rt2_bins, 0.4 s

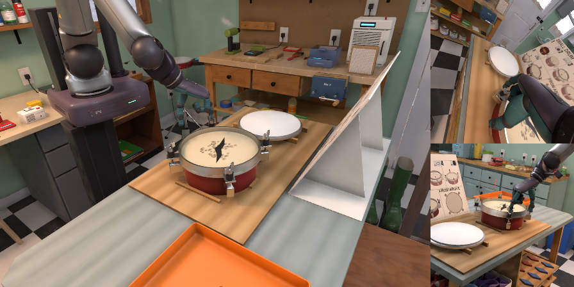R 425 153 120, 1 0 -100, 33 94 0, 55, tips 15 -1 125, 15 95 125, 6 44 74, -10 40 66, -21 39 59. Base. Camera 1024 -319 469, -64 58 -50, 69 72 -5

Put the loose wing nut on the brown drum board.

0 143 149 135 128 128 128 109 128 128 128 128 128 128 128 128 128 128 128 128 128 128 128 128 128 128
